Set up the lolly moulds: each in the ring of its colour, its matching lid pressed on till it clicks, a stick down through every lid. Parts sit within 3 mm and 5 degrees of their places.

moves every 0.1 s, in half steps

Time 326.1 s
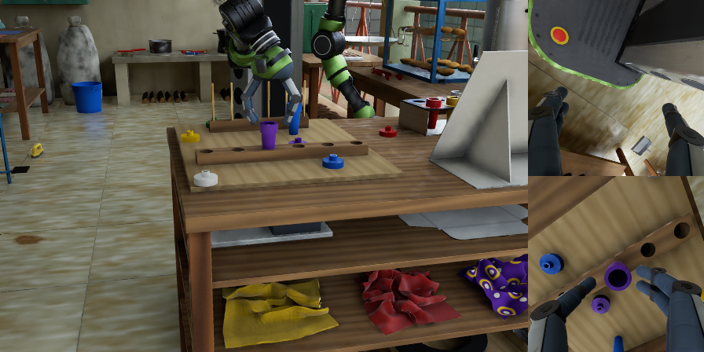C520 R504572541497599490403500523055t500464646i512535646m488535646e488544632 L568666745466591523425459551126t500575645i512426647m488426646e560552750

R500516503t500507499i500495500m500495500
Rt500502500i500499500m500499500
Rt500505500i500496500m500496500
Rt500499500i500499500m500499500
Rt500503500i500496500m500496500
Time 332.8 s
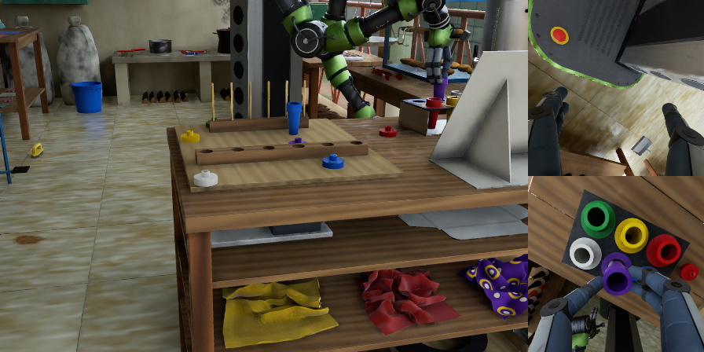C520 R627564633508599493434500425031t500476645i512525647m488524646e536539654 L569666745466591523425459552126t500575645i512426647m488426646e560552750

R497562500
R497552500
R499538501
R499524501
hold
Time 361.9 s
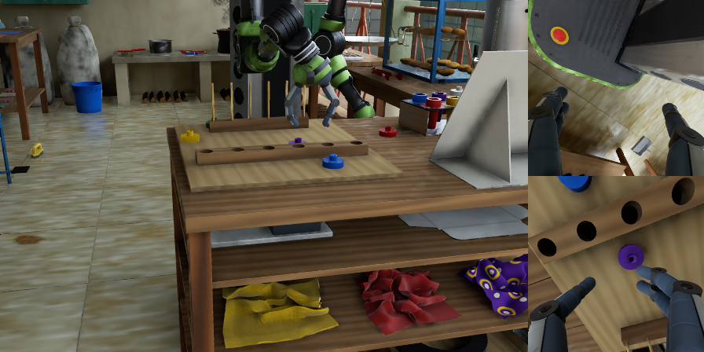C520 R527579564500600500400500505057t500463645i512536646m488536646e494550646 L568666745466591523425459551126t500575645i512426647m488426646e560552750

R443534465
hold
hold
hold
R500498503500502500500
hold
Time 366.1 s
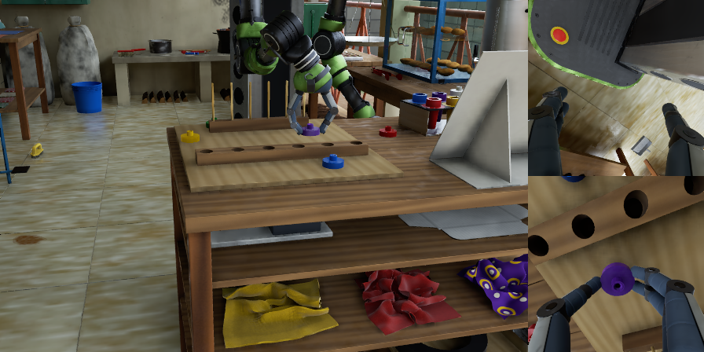C520 R532582568501600499400501503038t500473645i512528646m488528647e494551650 L568666745466591523425459551126t500575645i512426647m488426646e560552750

R612446587499468493500
R615448590499462493500
R618452590500458492500
R618452590500456492500
R621454590500454492500
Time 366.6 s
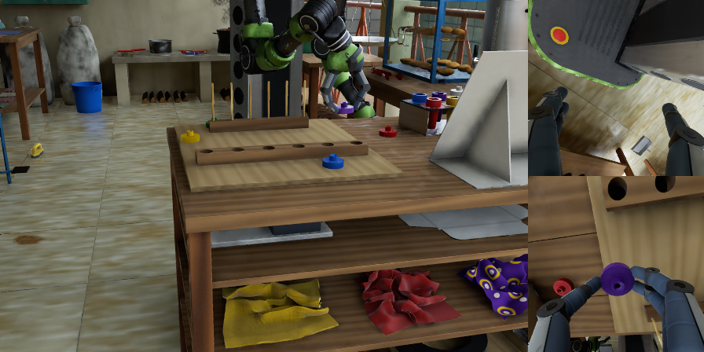C520 R554572585505600499402505479038t500473645i512527646m488528647e499551653 L569666745466591523425459551126t500575645i512426647m488426646e560552750

R621456590502452493500
R621458590500450494500
R621460590502448496500
R621462590501448499500
R623464590501448501500
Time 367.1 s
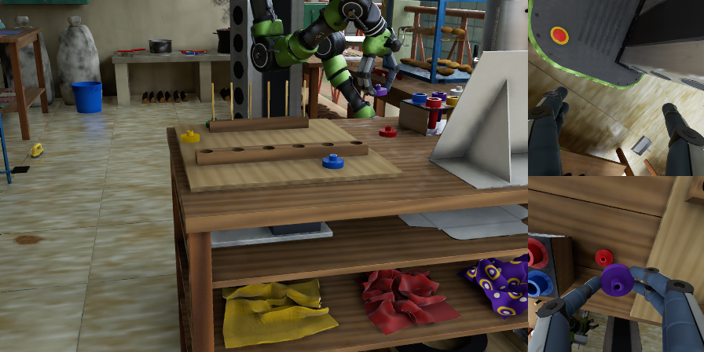C520 R578564602508600501415507448038t500473645i512527646m488528647e509549650 L569666745466591523425459551126t500575645i512426647m488426646e560552750

R625468589500450503500
R626472588498450504500
R628476586498452504500
R628478586497454506500
R629482585497458506500
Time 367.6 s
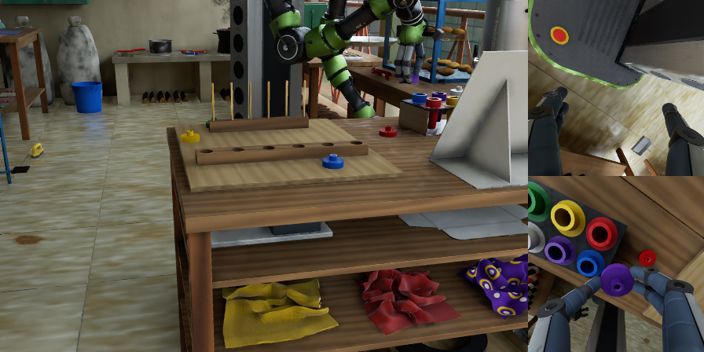C520 R603559619503600502436504423038t500473645i512527646m488528647e526542648 L569666745466591523425459551126t500575645i512426647m488426646e560552750

R628486583496462504500
R616494576496468504500
R598498565497474503500
R565500544
R533500524499490499500
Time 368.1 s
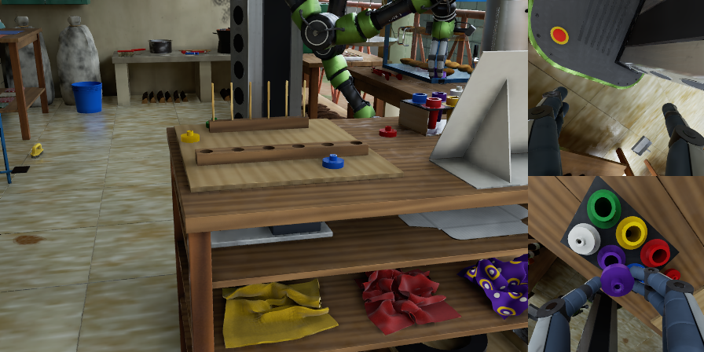C520 R625558632499600500454500411038t500473645i512527646m488528647e543532649 L569666745466591523425459552126t500575645i512426647m488426646e560552750

hold
hold
hold
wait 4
R496498498
hold
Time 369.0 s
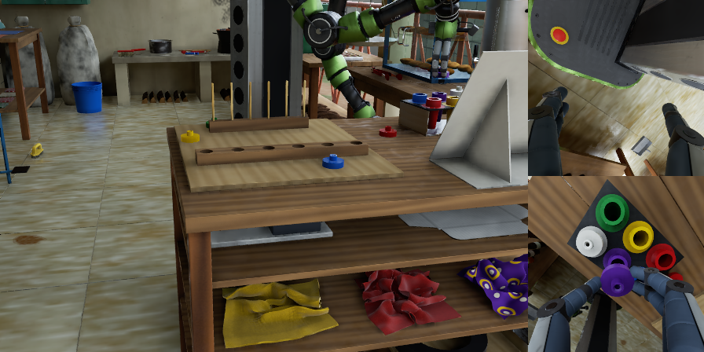C520 R627558633500600500456500410038t500473645i512527646m488528647e544532650 L569666745466591523425459551126t500575645i512426647m488426646e560552750

hold
hold
R504520496502500511500
R509542492505500523500
R512560492509500527500t500511498i500491498m500488497
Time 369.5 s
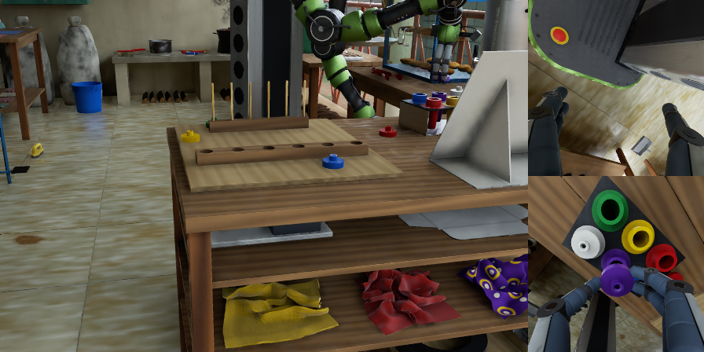C520 R627562632493600501456498410038t500473645i512527646m488528647e546530649 L569666745466591523425459551126t500575645i512426647m488426646e560552750

R507564493510500526500
R503550497508500517500
R499532499
R491518502500500500500
R487508507497500494500
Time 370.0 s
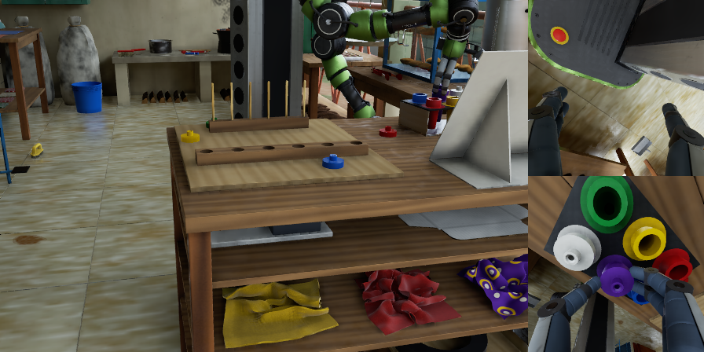C520 R628570632484599505456498410038t500472645i512526646m488528647e551525647 L569666745466591523425459552126t500575645i512426647m488426646e560551750

R487504507491500484500
R488504505488500475500
R493506501488500478500
R497508500
R499512499
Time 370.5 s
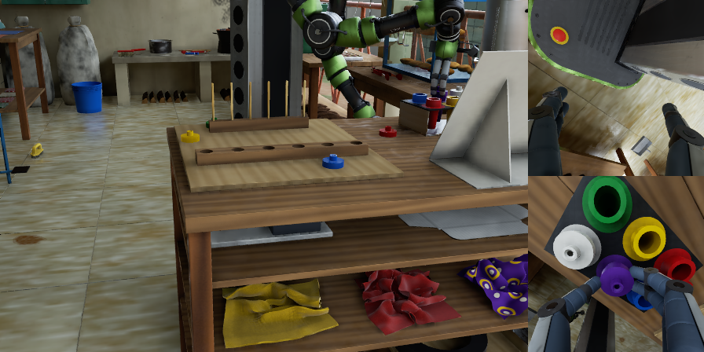C520 R627571632496600499456497410038t500472645i512526646m488528647e544532650 L569666745466591523425459551126t500575645i512426647m488426646e560552750

R499514501
hold
hold
R497506500
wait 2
R497504500t500506499i500496500m500494499
R497502500t500501500i500500501m500500501
R497500500t500498500i500502500m500502500
R496494501t500497500i500503500m500503500
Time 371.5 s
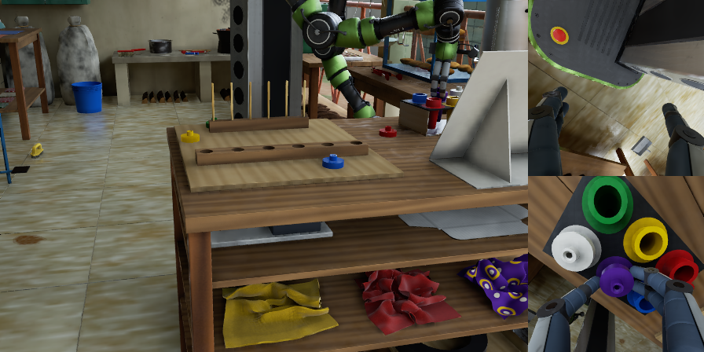C520 R627572632496600499456497410040t500471645i512527647m488529647e544532650 L569666745466591523425459551126t500575645i512426647m488426646e560552750

R494474500t500496500i500504500m500504500
R487452498501502499500m500503500
R462440486500508497500
R429440470502516496500t500496500i500504500m500503500
R394456456500522494500t500495500i500505500m500504500
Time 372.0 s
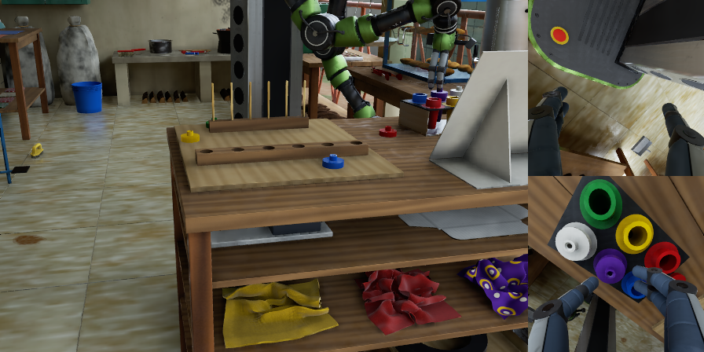C520 R625566631497600499454498411047t500467645i512531647m488532647e541534650 L569666745466591523425459552126t500575645i512426647m488426646e560552750

R374470445502528493500i500505500
R360486442503532492500
R355494440503536492500
R355498440503540492500
R355502440500542492500
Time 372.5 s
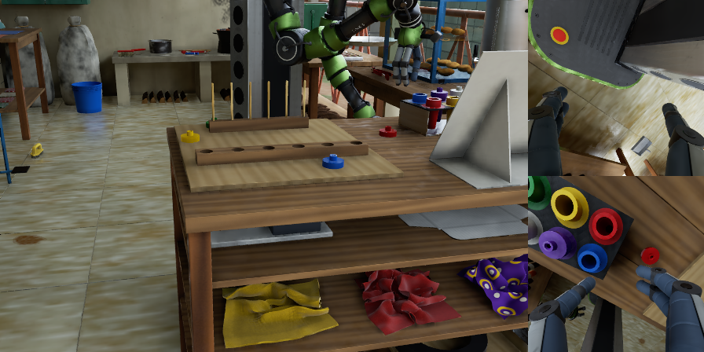C520 R597561619503600501435503424056t500463645i512536646m488536647e521545650 L569666745466591523425459551126t500575645i512426647m488426646e560552750

R355502440500544492500
R355504440499544493500
R355504440499546493500
R355504440497548494500
R355506440499550496500
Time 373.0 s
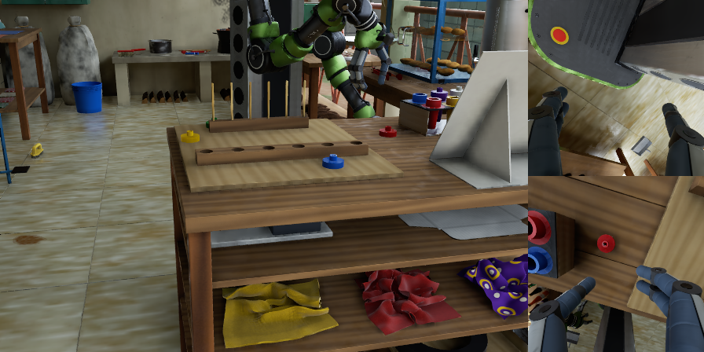C520 R572562609509600499417507444056t500463645i512536646m488536647e502551656 L569666745466591523425459551126t500575645i512426647m488426646e560552750

R355506443499552496500
R357506444497552497500
R355506446499552499500
R356508447499552501500
R356510447499554501500
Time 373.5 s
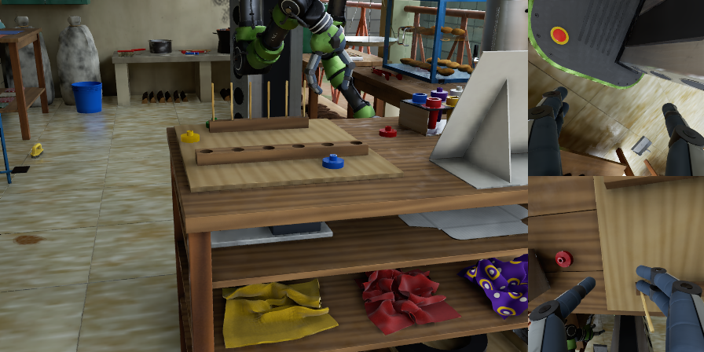C520 R542563596511599495403510479056t500463645i512536646m488536647e492554664 L569666745466591523425459551126t500575645i512426647m488426646e560552750

R356510450500554503500
R356512453501554504500
R355514454501552504500
R353516455503552506500
R352518460503552506500
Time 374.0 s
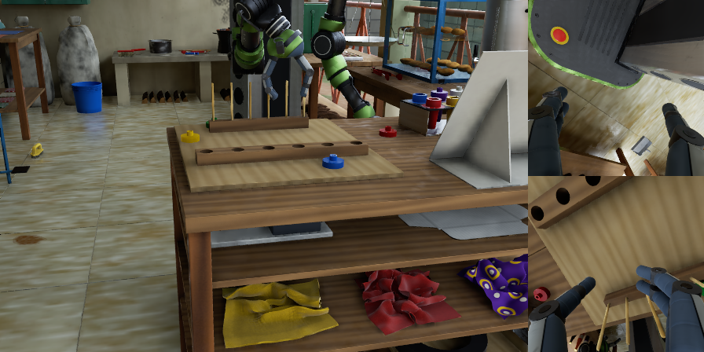C520 R514566587508599493401509515056t500463645i512536646m488536647e488554668 L569666745466591523425459551126t500575645i512426647m488426646e560552750

R350520464505552506500
R350522467505550506500
R350526469507548507500
R348530474507546507500
R348534476507544505500
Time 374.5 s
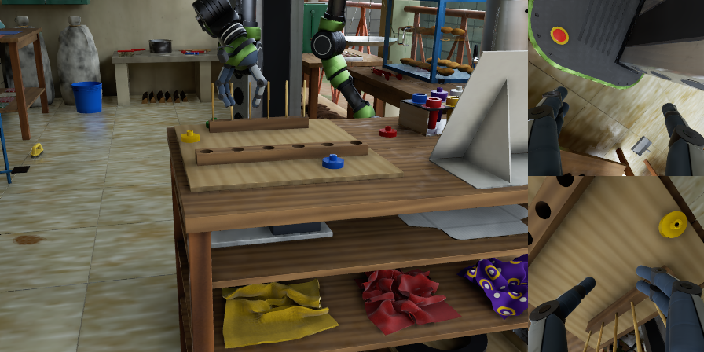C520 R485570580503600495412505547056t500463645i512536646m488536647e486554666 L568666745466591523425459551126t500575645i512426647m488426646e560552750

R351538479507540505500
R358544484507538505500
R379554489507532505500
R404556493506526503500
R438546497
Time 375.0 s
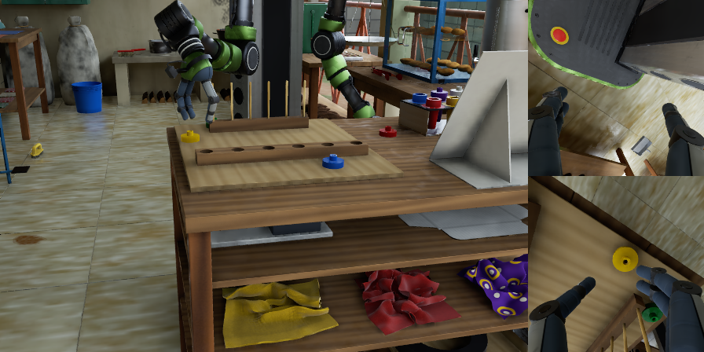C520 R460578578501600499425501566056t500463645i512536646m488536647e482553662 L568666745466591523425459551126t500575645i512426647m488426646e560552750

hold
hold
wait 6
R501498501
hold
hold
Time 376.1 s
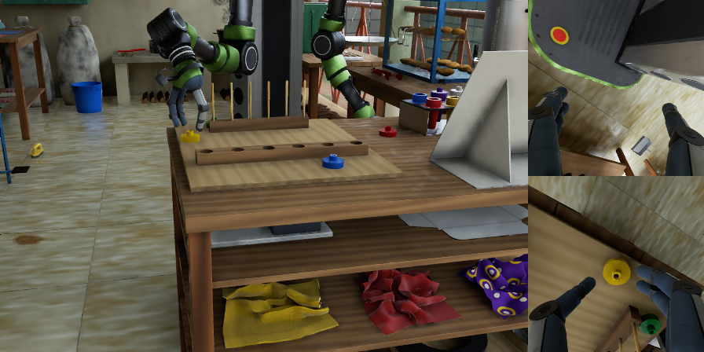C520 R455583577500600500428500569056t500463645i512536646m488536647e481553661 L568666745466591523425459551126t500575645i512426647m488426646e560552750

R503516503
R504530502
R504540504
R503536503t500503500i500497500m500498500
R501526501t500504500m500497500
